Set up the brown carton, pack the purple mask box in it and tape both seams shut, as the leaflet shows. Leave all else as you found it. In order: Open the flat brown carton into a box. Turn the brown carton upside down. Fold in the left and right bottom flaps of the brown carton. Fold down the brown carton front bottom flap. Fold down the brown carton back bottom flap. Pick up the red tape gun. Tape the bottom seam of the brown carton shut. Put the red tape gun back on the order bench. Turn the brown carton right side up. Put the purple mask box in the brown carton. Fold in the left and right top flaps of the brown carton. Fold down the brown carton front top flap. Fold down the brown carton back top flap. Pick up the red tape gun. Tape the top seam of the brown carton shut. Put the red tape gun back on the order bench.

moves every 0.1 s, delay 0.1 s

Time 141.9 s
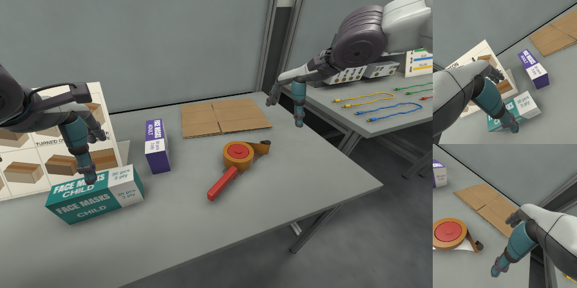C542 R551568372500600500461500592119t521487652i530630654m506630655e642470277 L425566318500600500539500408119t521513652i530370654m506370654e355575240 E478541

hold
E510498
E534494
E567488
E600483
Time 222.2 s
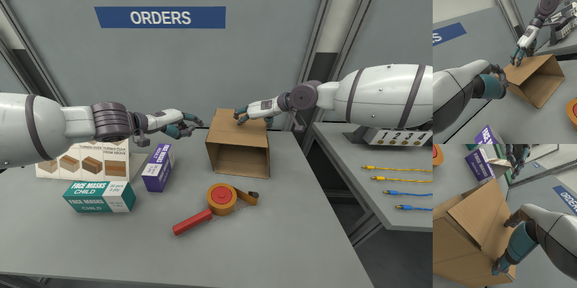C539 R536591406498580560401489512115t521488652i530616657m506630654e636521292 L467588372531590530449542425000t544404617i540364649m507450580e343529273 E500538

R512500498i500504499
R511499498i500504499
R511499498t500499500
R511498498i500503499
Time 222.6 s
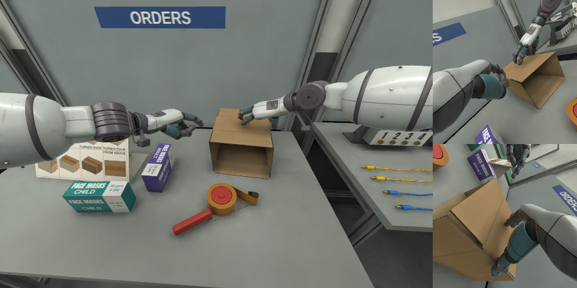C539 R541591405499580560401489512118t521487652i530621656m506630654e639523289 L467588372531590530449542425000t544404617i540364649m507450580e343529273 E500538

R512499498i500507498
R510499498i500507498
R506500498i500506499
hold
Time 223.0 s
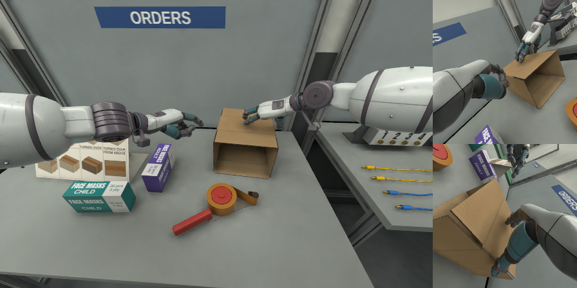C539 R545590404499580560401489512119t521486652i530628654m506630654e641524286 L467588372531590530449542425000t544404617i540364649m507450580e343529273 E500538

hold
R500500501
hold
hold
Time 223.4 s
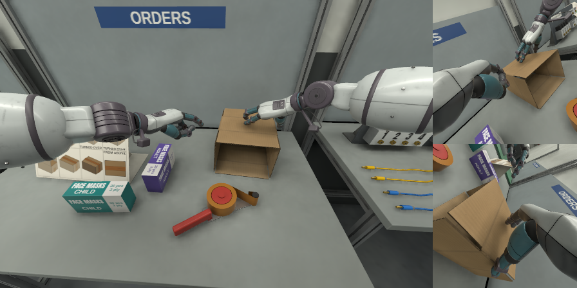C539 R545590404499580560401489512119t521486652i530628654m506630654e642524286 L467588372531590530449542425000t544404617i540364649m507450580e343529273 E500538

hold
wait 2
R505491495t500506502i500498501m500498500
R509481490t500510502i500495501m500495500
R512475488i500491500m500492500
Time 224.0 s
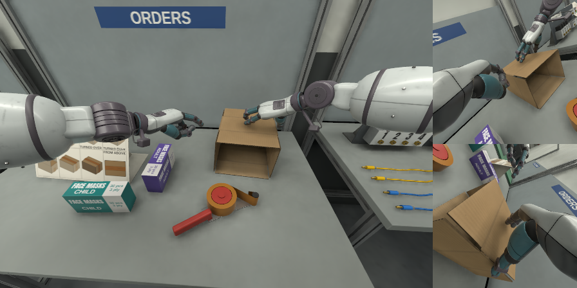C539 R546590404499580560401489512119t521486652i530628654m506630654e642523285 L467588372531590530449542425000t544404617i540364649m507450580e343529273 E500538

R512477486t500506500i500490500m500490500
R513487479503500499500t500506499i500490499m500489500
R514498470506501497500t500508499i500490500m500489500
R515504464507501496500t500510500i500490500m500489500e521501466
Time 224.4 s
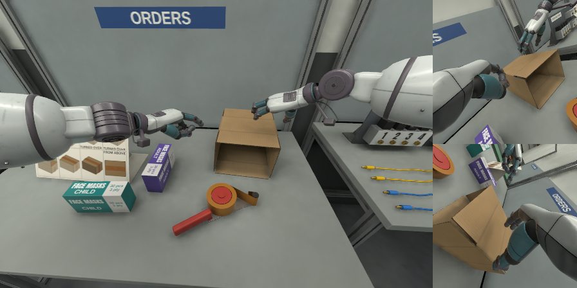C539 R551580399499579561401489512102t522497654i530617655m506621654e648521277 L467588372531590530449542425000t544404617i540364649m507450580e343529273 E500538

R514503463507501496500t500510500i500490500m500489500
R514504464507501497500t500511500i500489500m500489500
R514504465507500497500t500511500i500495500m500489500
R514504465507500497500t500504500i500495500m500495500
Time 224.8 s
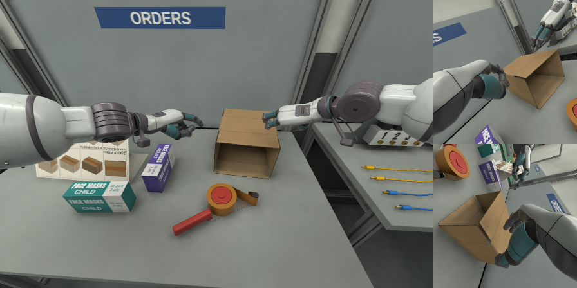C539 R557582384504572569401493513077t522508653i530604655m506606654e657522262 L467588373531590530449542425000t544404617i540364649m507450580e343529273 E500538

R514504465507501496500t500503500m500496500
R515504465507501496500t500503500
R515504465507501497500t500505500i500497500m500497500
R515504465507501497500t499500500i500499500m500499500
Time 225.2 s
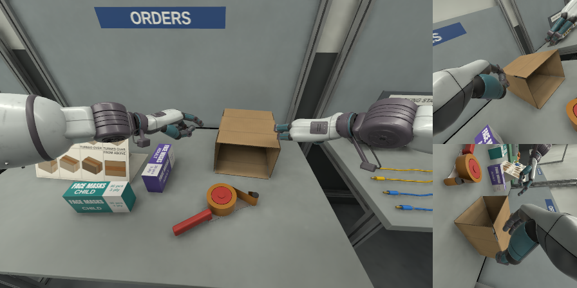C539 R564583368509563577401497513061t522516653i530598655m506598654e664528245 L467588372531590530449542425000t544404617i540364649m507450580e343529273 E500538

R514504466507501496500t500501500i500499500
R514504466507500496500i500501500m500501500
R513504468506500497500
R508503479504501498500
